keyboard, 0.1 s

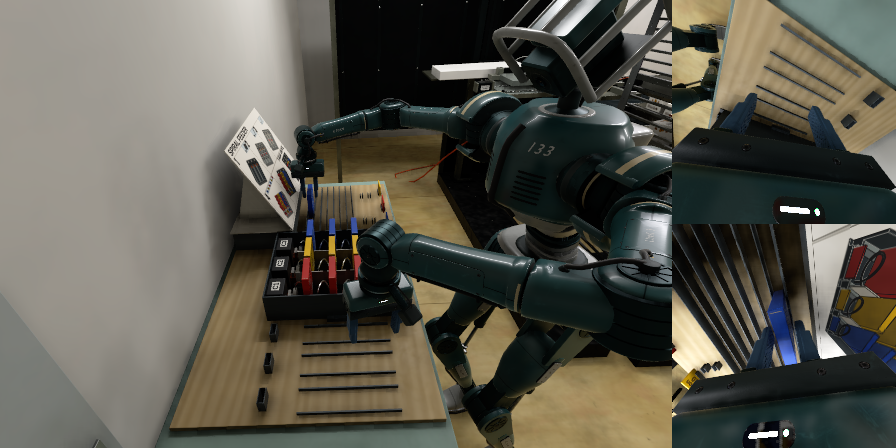R -121 588 1102, 0 100 0, -100 0 0, 30. L 46 529 440, -4 100 5, -96 -3 -26, 72. Base. Camera 678, -3 55 84, 100 5 0

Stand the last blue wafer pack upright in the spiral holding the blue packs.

R> x18 L> x1
